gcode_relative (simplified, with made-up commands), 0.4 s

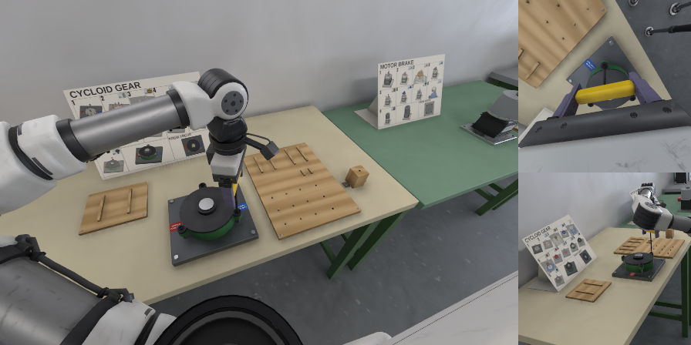R 567 -82 161, -1 0 -100, -89 46 1, 84. Base. Camera 246 -28 536, 66 -24 -72, -34 -94 0

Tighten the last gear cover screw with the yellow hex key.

G91 G1 X1.0 Y-0.6 Z0.6 A0.4 B-0.4 C49.8 S74.2
